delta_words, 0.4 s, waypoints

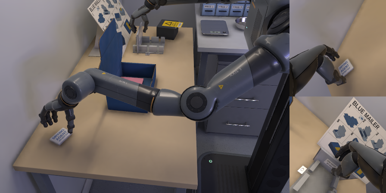R -45 591 1315, 0 100 0, -100 0 5, 36, tips 17 20 123, 26 72 124, 6 71 125, -15 72 121. L -313 634 635, -12 98 -17, 85 2 -53, 69, tips 16 -4 123, 27 -89 125, 6 -89 125, -16 -89 121. Base. Camera 699, -2 63 78, 100 3 0

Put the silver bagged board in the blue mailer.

R down 16 tipaway 0 close 11t499505500i500493500m500492500r500494500 L right 0t500500500i500500500m500500500r500500500 B500500500
